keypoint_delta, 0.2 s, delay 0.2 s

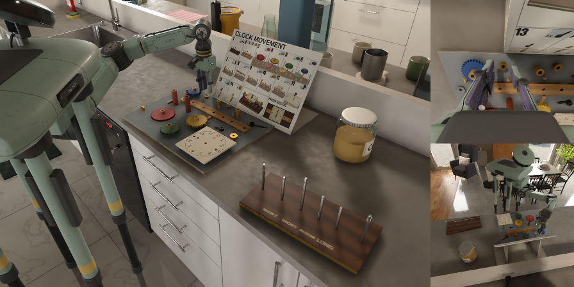R -70 661 1276, -1 100 -1, 71 0 -70, 32. Base. Camera 719, -3 60 80, 100 5 0

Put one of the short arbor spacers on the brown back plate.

R501505498500500502500500502 B500500500
